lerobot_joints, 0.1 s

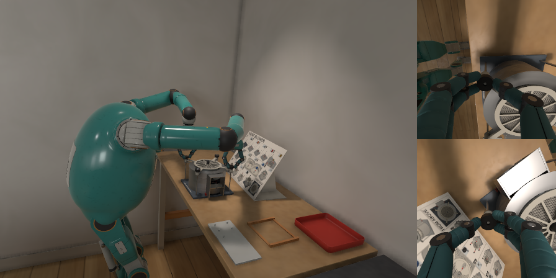R joints 93 50 -66 88 91 -94 -87, 518 -135 160, 0 0 -100, -82 57 0, 17, tips 0 -17 145, 12 17 147, -12 18 146. L joints 109 50 -83 123 -80 79 89, 338 55 159, 0 0 -100, 99 -10 0, 18, tips 0 17 145, 12 -17 146, -12 -17 147. Torso joints 469. Base. Camera -112 -1209 615, 40 88 -25, 92 -39 8
{"right_j1.pos": 92.7, "right_j2.pos": 49.6, "right_j3.pos": -66.1, "right_j4.pos": 88.1, "right_j5.pos": 90.9, "right_j6.pos": -94.4, "right_j7.pos": -87.1, "right_grip.pos": 14, "right_thumb_x.pos": 0.0, "right_thumb_y.pos": -16.6, "right_thumb_z.pos": 145.1, "right_index_x.pos": 11.5, "right_index_y.pos": 17.3, "right_index_z.pos": 146.7, "right_middle_x.pos": -11.5, "right_middle_y.pos": 18.4, "right_middle_z.pos": 146.5, "left_j1.pos": 108.9, "left_j2.pos": 50.2, "left_j3.pos": -82.8, "left_j4.pos": 123.5, "left_j5.pos": -80.0, "left_j6.pos": 78.9, "left_j7.pos": 89.1, "left_grip.pos": 14, "left_thumb_x.pos": 0.0, "left_thumb_y.pos": 17.4, "left_thumb_z.pos": 145.3, "left_index_x.pos": 11.5, "left_index_y.pos": -17.1, "left_index_z.pos": 146.2, "left_middle_x.pos": -11.5, "left_middle_y.pos": -17.4, "left_middle_z.pos": 146.6, "t1.pos": 469.1, "forward.pos": 0.0, "left.pos": 0.0, "turn_left.pos": 0.0}

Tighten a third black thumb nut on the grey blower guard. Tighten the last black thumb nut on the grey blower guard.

{"right_j1.pos": 92.9, "right_j2.pos": 49.6, "right_j3.pos": -65.7, "right_j4.pos": 88.2, "right_j5.pos": 90.7, "right_j6.pos": -94.8, "right_j7.pos": -60.4, "right_grip.pos": 2, "right_thumb_x.pos": 0.0, "right_thumb_y.pos": 6.4, "right_thumb_z.pos": 133.1, "right_index_x.pos": 11.5, "right_index_y.pos": -3.7, "right_index_z.pos": 137.7, "right_middle_x.pos": -11.5, "right_middle_y.pos": -1.6, "right_middle_z.pos": 138.5, "left_j1.pos": 108.2, "left_j2.pos": 50.0, "left_j3.pos": -81.6, "left_j4.pos": 123.5, "left_j5.pos": -80.1, "left_j6.pos": 79.8, "left_j7.pos": 62.4, "left_grip.pos": 2, "left_thumb_x.pos": 0.0, "left_thumb_y.pos": -7.6, "left_thumb_z.pos": 133.3, "left_index_x.pos": 11.5, "left_index_y.pos": 0.9, "left_index_z.pos": 139.2, "left_middle_x.pos": -11.5, "left_middle_y.pos": 1.6, "left_middle_z.pos": 138.6, "t1.pos": 468.3, "forward.pos": 0.0, "left.pos": 0.0, "turn_left.pos": 0.0}
